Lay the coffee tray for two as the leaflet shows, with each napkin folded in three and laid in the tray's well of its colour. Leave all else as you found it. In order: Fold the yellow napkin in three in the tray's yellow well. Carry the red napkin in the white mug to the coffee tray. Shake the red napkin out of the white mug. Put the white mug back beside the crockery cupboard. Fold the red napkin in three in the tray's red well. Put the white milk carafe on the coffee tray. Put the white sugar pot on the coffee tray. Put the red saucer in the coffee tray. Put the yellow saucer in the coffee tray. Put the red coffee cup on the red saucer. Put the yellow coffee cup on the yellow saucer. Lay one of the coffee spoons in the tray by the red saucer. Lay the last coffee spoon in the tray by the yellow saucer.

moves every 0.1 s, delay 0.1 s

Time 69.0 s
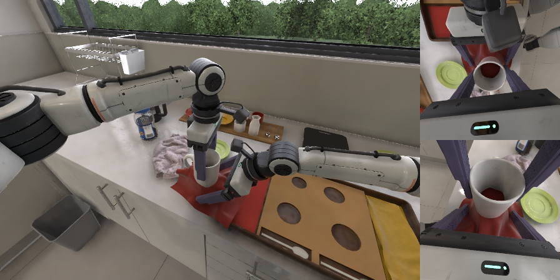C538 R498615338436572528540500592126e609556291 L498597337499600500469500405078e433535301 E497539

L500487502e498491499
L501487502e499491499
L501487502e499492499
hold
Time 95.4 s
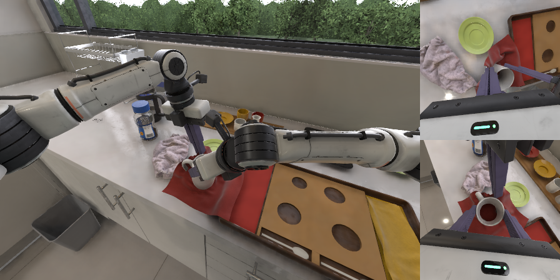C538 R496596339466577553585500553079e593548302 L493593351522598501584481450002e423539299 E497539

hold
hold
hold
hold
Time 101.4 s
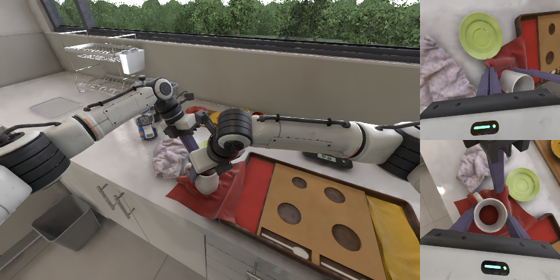C538 R495605340476590537586501552079e585548305 L491609358539592491578462451002e426550299 E497539

R500500500500500500490
R500500500500500500490
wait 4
R500497499501500501500 L500500500499501499500
R500494499503500502500 L499500499497501498500
R501488499505500503500 L499499499496500497500
R501484498507500504500 L499498499495500497500
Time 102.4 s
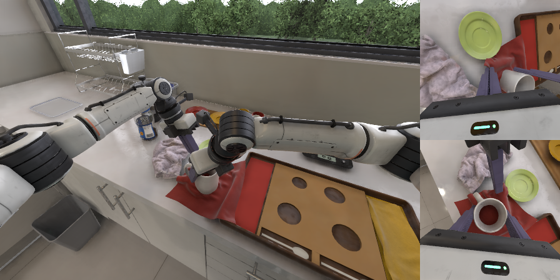C538 R495602339474587541585501552079e587548304 L490609358541590487577458452002e428551299 E497539

R501483498508500505500e511495496 L498497499495501497500
R501486498509500505500e510496496 L499496499496501497500
R500489499509500505500 L499495499497500498500
R500491499508500505500 L500495499497500499500
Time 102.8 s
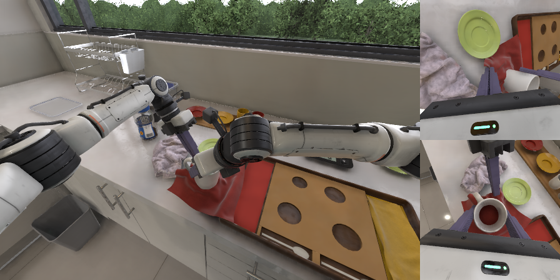C539 R495592330468579553586501551079e591543292 L489603348544587480574452453002e430546291 E497539

R500493498508500505500 L500495500497500499500
R500493499509500505500 L500496500497500498500
R500492499509499505500 L500496500
R500492498508500505500 L499496500498500499500
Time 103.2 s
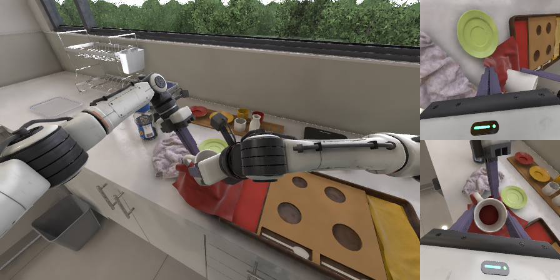C539 R495589329462569562586501551079e595546290 L489601348546586477573448455002e434545292 E497539

R500492498508500505500 L499496499497500499500
R500492499509500505500 L500496499497500498500
R501491499509500505500 L499496500497500498500
R501491499509500505500 L499496500
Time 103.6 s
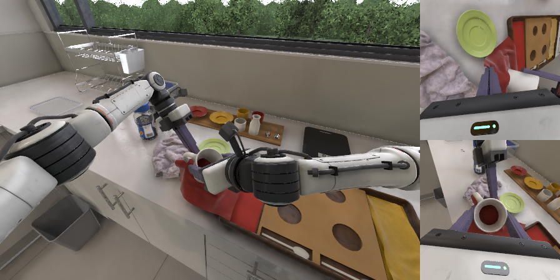C539 R495586328458557570586501551079e598550287 L489600348549583473571444457002e440543292 E497539

R501492499508500505500 L500496499498501500500
R500493498508500505500 L499497498498500500500
R501493498506500504500 L500498498499500500500e507496500
R500495498504500502500 Le502498500
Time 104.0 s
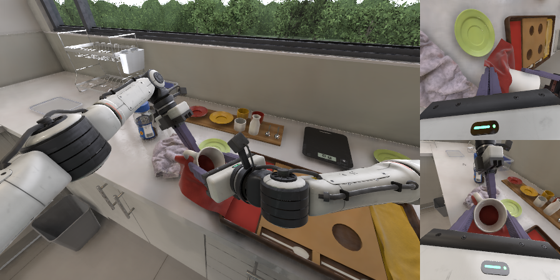C539 R495583328454546576586501551079e600553285 L489598347549582471571443458002e445540292 E497539

L499500500500500499500
hold
hold
hold
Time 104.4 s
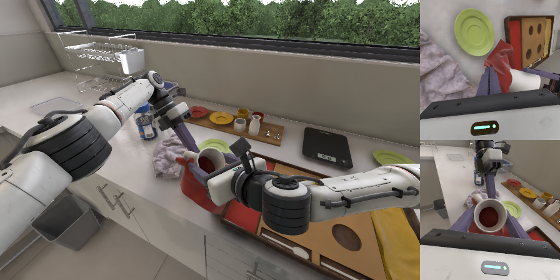C538 R496587337453545576585501552079e602558295 L489602356550582471571442459002e447544301 E497539

hold
hold
hold
hold
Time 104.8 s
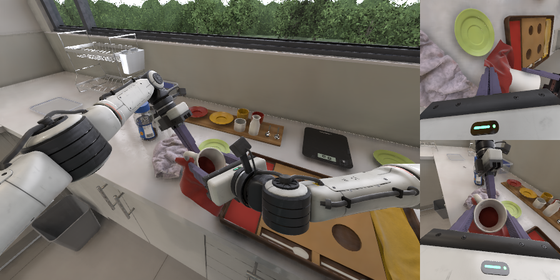C538 R496587337453545576585501552079e602558295 L489602356550582471571442459002e447544301 E497539

hold
hold
hold
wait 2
L499502500e509498499
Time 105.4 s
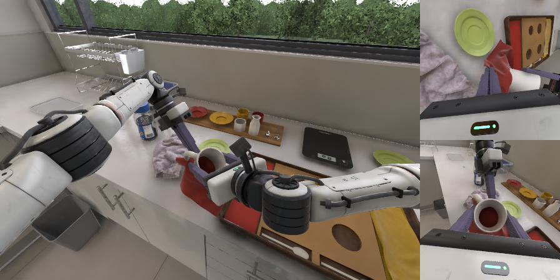C538 R496587337453545576585501552079e602558295 L489602356550582471571442459002e447544301 E497539

L499503500e516497498
L500503500e512498499
hold
hold
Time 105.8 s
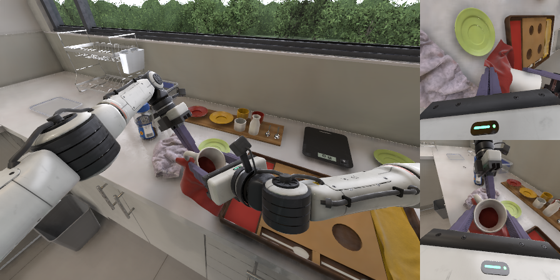C539 R495583328454545577586501551079e600554285 L488599347550582471570442459002e450539292 E497539

hold
hold
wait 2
L499501501
L499501503501500500500e475507502
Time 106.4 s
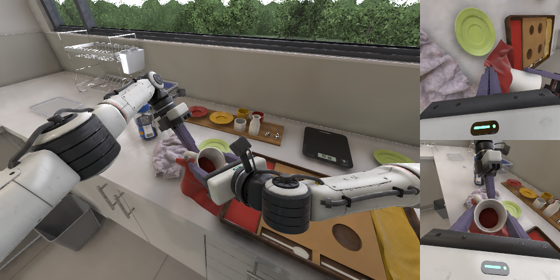C539 R495583328454545577586501551079e600554285 L489599347550582471570442458002e449540292 E497539

L500501501503500499500e454514502
L499502500505499497500e450517500
L499501500507499495500e455517497
L499501501508499495500
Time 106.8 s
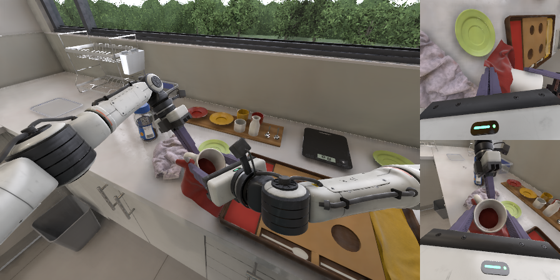C538 R496588337453545576585501552079e602558295 L489604356552582475570443456002e431550300 E497539

L499501500508499495500
L499500501509500495500
L499501501509500495500
L499502501508500495500
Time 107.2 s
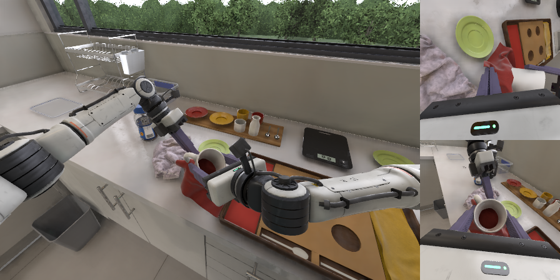C538 R496587337453545576585501552079e602558295 L489604356558580486566444449002e419555296 E497539

L499503502507500496500
L498504503
L498506503502499499500
L498507504
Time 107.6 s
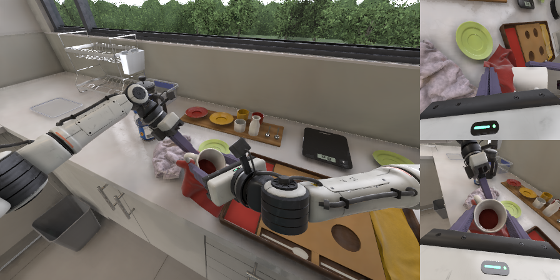C538 R496588337454545576585500552079e602558295 L489605357562578491563445445002e415558294 E497539

R500497498501499501500 L497507504
L497506503
L497506503
hold
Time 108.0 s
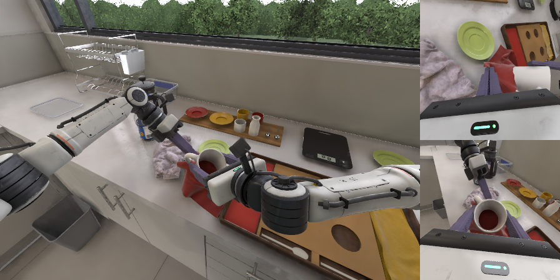C538 R496588337453545576585500552079e602558295 L488606357563578492562444445002e415559294 E497539

R499496497
hold
hold
hold
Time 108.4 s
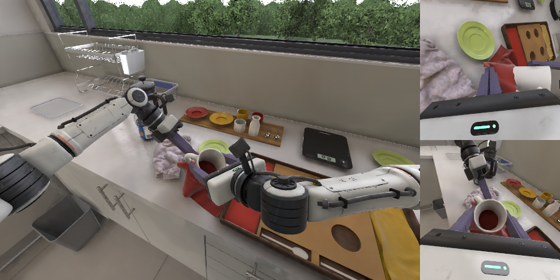C538 R496588337454545576585500552079e602558295 L488606357563578492562444445002e415559294 E497539

hold
L497504503
L497505504
L496507505
L496508506
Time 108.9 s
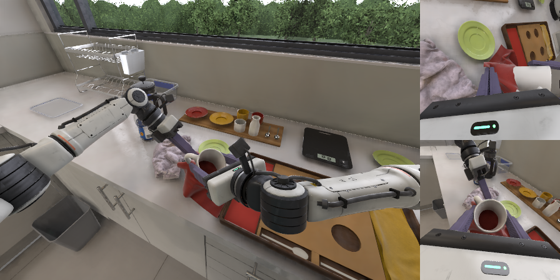C538 R496588338454545576586500552079e602558295 L488607358563577491562444445002e416559294 E497539

L495508506
L495508506
L495509507
L495509508
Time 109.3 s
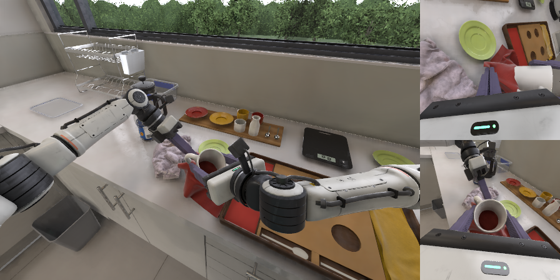C538 R496589338454546576586500551079e601558295 L488608359563577490561443445002e417559295 E497539

L494510508
L493511508
L493511508
hold
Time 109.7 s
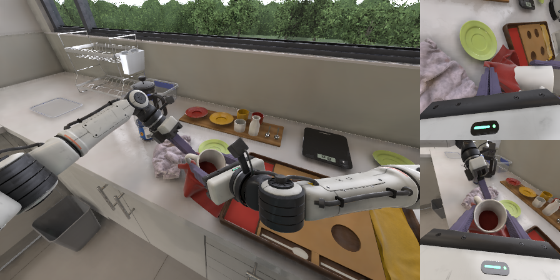C538 R496589338455546576586500551079e601558295 L488609359564576490561442445002e418559295 E497539

hold
hold
hold
hold
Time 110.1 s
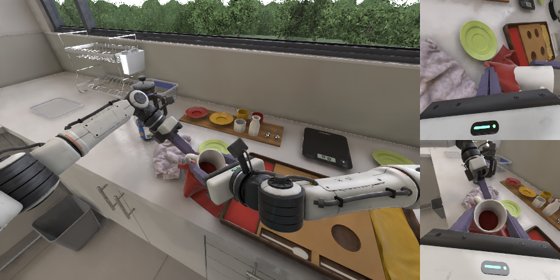C538 R496589338455546576586500551079e601558295 L488609359564576490561442446002e418559295 E497539

hold
hold
hold
hold
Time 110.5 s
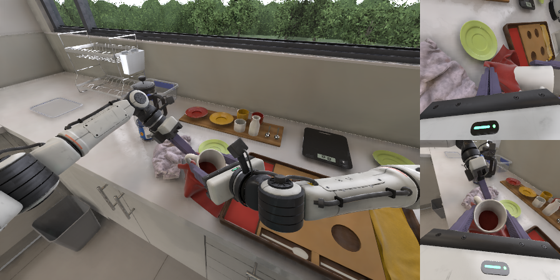C538 R496589338455546576586500551079e601558295 L488609359564576490561442445002e418559295 E497539

hold
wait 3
L492510508
L492511509
L492512510
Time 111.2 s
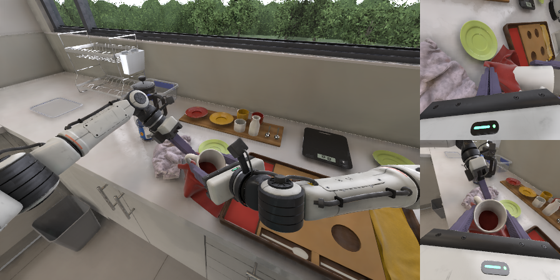C538 R496589339455546576586500551079e601559295 L488609359564576490560442446002e419559295 E497539

L491512510
L490513511503498504500
L489514512
L489515512
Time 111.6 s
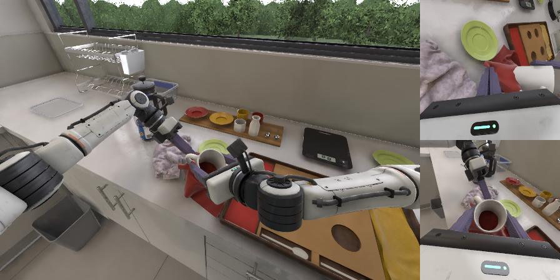C538 R496590339455546576586500551079e601559295 L488610360564576488560441445002e421559296 E497539

L491513511
L490513512
L489514513
hold
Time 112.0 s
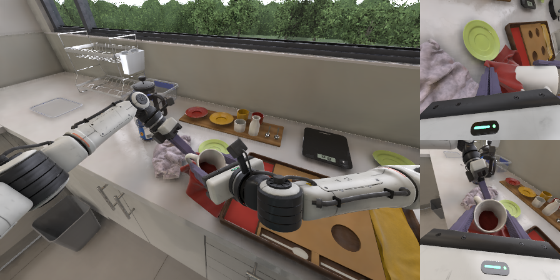C538 R496590339455546577586499551079e601559295 L487611361564576488559441445002e424559297 E497539

hold
hold
hold
hold
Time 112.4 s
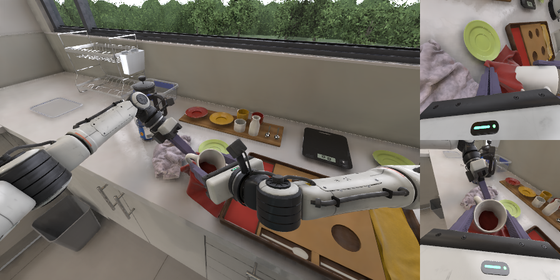C538 R496590339455546577586499551079e601559295 L487611362564576488559441446002e424559297 E497539

hold
R499487489
R500486488
R500484487
R500483487
R500483486
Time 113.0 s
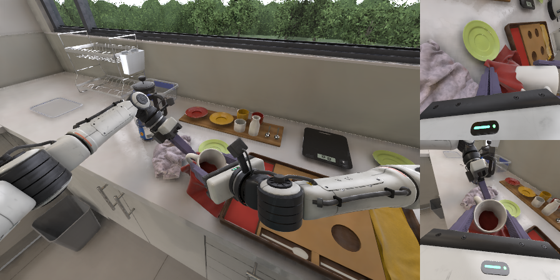C538 R497589339455546577586499551079e601558295 L488611361565575487559440446002e424559297 E497539

R500482486
R501483486
R500500500500500500500 L500500500500500500500
hold
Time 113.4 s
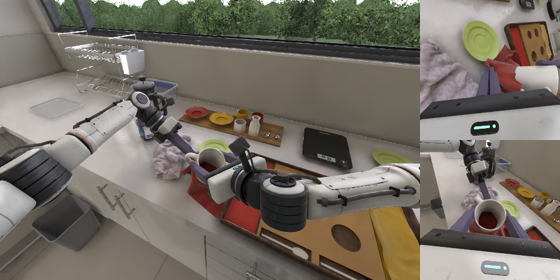C538 R497588339455545577586499551079e601558295 L487610361565575487558439446002e424559297 E497539

hold
hold
hold
hold
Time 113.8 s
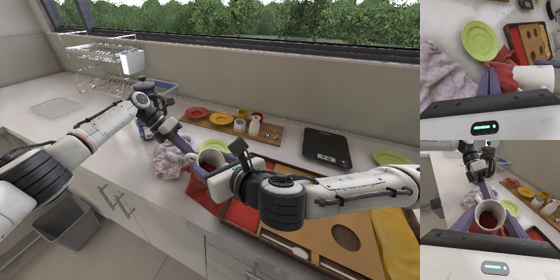C538 R497589339455546577586499550079e601559295 L488611361565575487558439446002e424559297 E497539

hold
R500498498
hold
R500499499499500500500
R499501499497500499500 L499501500501499502500
R499503499495500498500 L500501500501499504500
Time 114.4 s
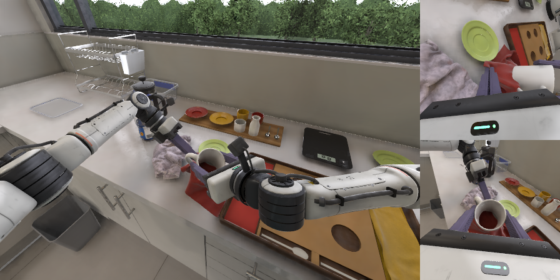C538 R497589339456547576586500550079e601558296 L488611361565575487558440446002e424559297 E497539

R499506500493500496500 L501500499501499504500
R499507501491500496500 L502499498501498504500
R498508501491500496500 L501499498501498505500
R498508500491500496500 L501498498501499504500
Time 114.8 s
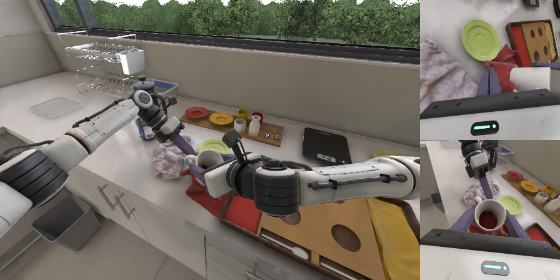C538 R496592339458558570586501551079e598555298 L488611360560579490564445446002e421559296 E497539

R499508500491500496500e492489506 L502498497501499504500
R499508501490500496500 L502499497501498505500
R498508501490500495500 L502498498501498505500
R499507500491500495500 L501498498501499504500
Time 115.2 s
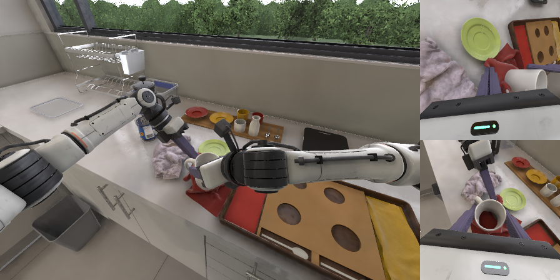C538 R495596340462570561586503551079e595551300 L489610359554584492569450447002e420558296 E497539

R499507499492500496500 L501498497501499504500
R499508499495500498500 L501498497
R500508500 L502497496
R501508500 L502497495
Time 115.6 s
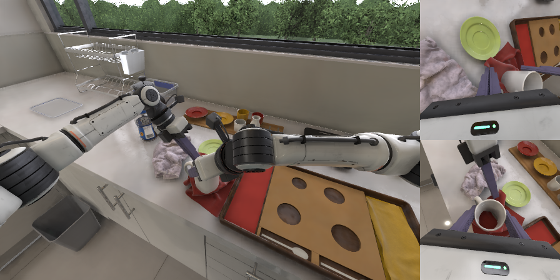C538 R495599340466577554586503550079e592551301 L490610358551586494572454448002e419557296 E497539

R501507500 L502496495
R500505500
L501498498
R501501499
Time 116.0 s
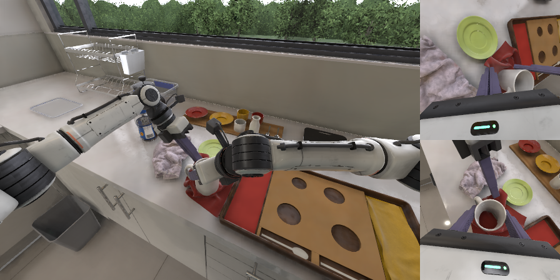C538 R495602340466577554586503550079e592552301 L490609356551586494572454448002e418557296 E497539

hold
hold
R500500500
hold
R500501500 L500499499
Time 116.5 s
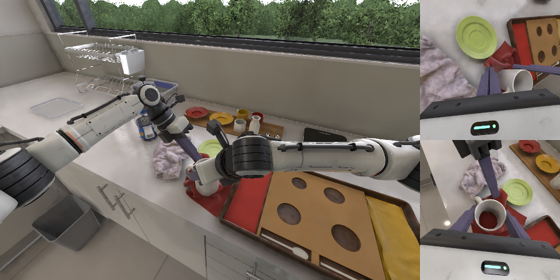C538 R495602340466577554586503550079e592552301 L491608356551586493571454448002e418557296 E497539

R500502500 L500497498
R500503499 L500495497
R500505500 L501494496
R500506500 L501493496
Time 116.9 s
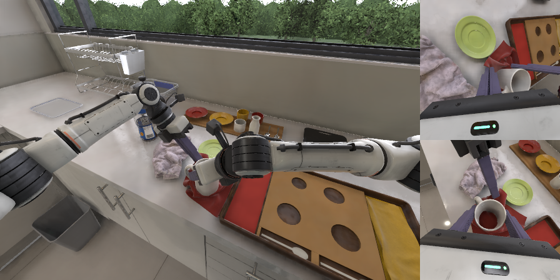C538 R495602340466577554586503550079e592553301 L491607355551586494572454448002e416557295 E497539

R501508500 L501493496499500500500
L501495497
R501509500 L500497498
L499498500
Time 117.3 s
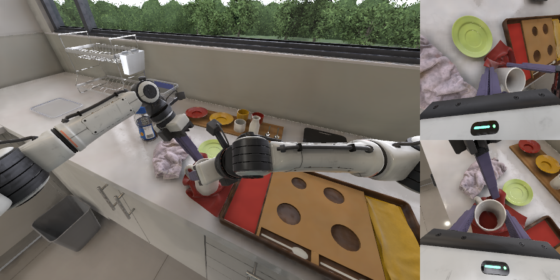C538 R495602340465576554586503551079e593553301 L491604353551586493572453448002e416556295 E497539

hold
hold
L500499501
L500498500
L500496500
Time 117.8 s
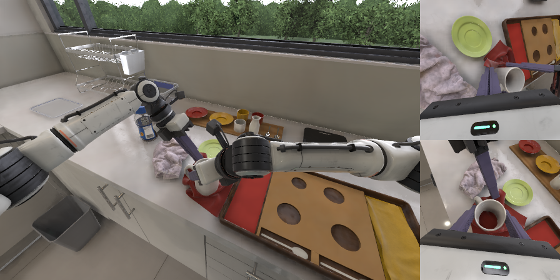C538 R495602341465576554586503551079e592553301 L491604353551586493571453448002e416556295 E497539

L500494500
L500493499
R501509499498501499500 L500493499
L500493500e498492501
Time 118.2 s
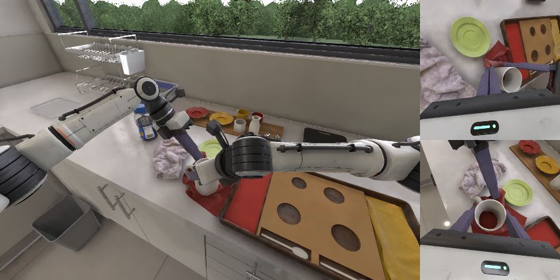C538 R495602341465576554586503550079e592553301 L492601352551586493572454448002e415555295 E497539

L500493500500501500500e500492502
L500492500
L500491501500500500500
L500490501
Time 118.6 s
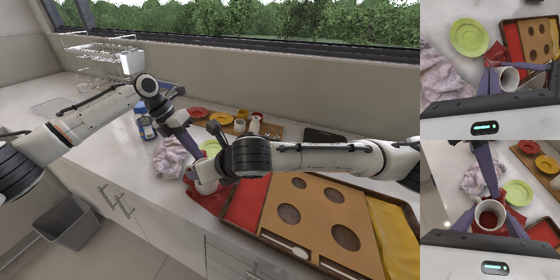C538 R494602341465576555586503550079e592553301 L492600352550586493572454447002e415553296 E497539

L500489501
L500489501
hold
hold
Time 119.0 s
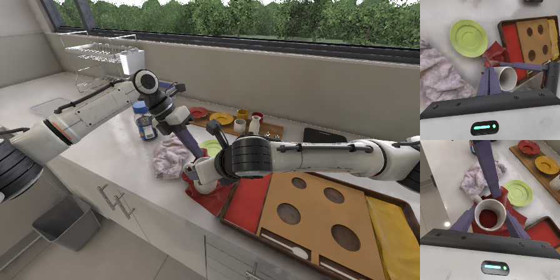C538 R494602340465576555586503550079e592553301 L492598352550586493572454447002e415552296 E497539

hold
L499496501
R502512499
R502513499
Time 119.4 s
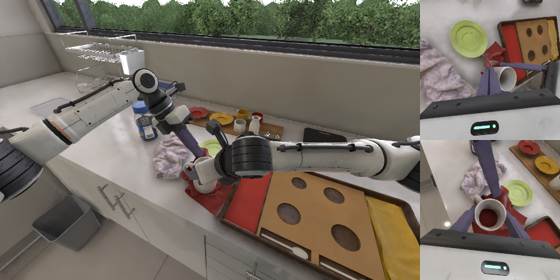C538 R494602341465576555586503550079e592553301 L492597352550586493572454447002e415552296 E497539

R502515499
R502517500
R502518500
R502520500
R502521499
hold
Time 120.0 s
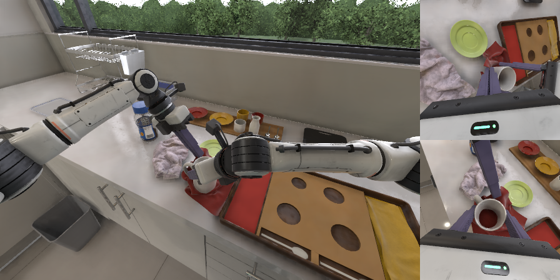C538 R494602341465575555586503550079e592553302 L492598352550586493572454447002e415552296 E497539

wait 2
L499494501
L499492501
L499491501
L499490501
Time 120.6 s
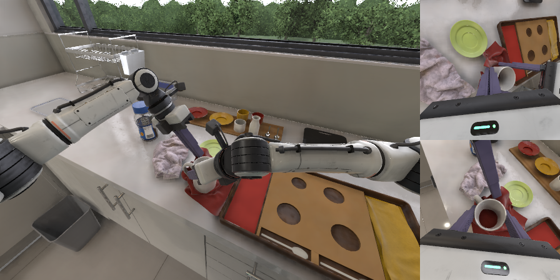C538 R494602341464575556586503551079e592554302 L492597352550586493572454447002e415552296 E497539

L499490501
L499490501
L499495501
L499494501
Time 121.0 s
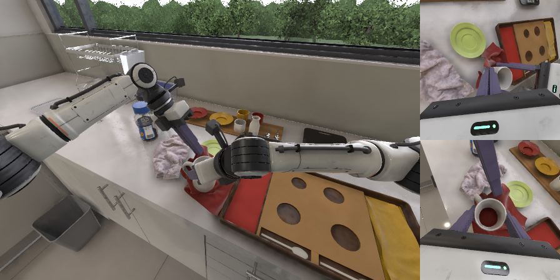C538 R494602341465575555586503551079e592553302 L492594352550586493571454447002e415551296 E497539

hold
L498496502
R504521499
hold
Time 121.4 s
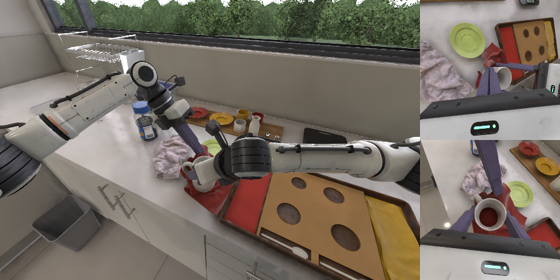C538 R494602341464575555586503551079e592554302 L492593352550586493572454447002e415550296 E497539

hold
L499501502
L498504503
R504518499 L498506503
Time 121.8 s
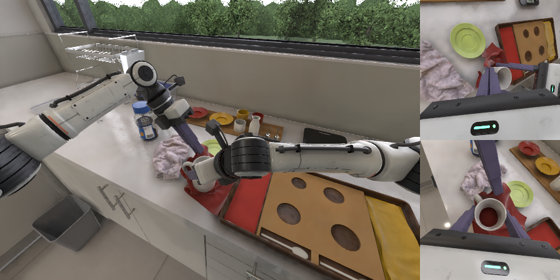C538 R494602341464575555586504551079e592553302 L492593352550586493571454447002e415551296 E497539

R504515499 L498507503
R504512499 L498506502
R503509499
R503506499
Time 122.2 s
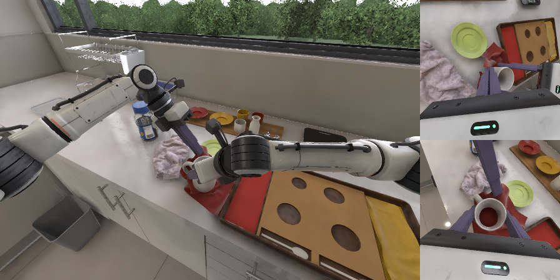C538 R494602341465576554586504550079e592553302 L492595353551586493571454447002e415551296 E497539

R503503499
R503502499
hold
R501502499
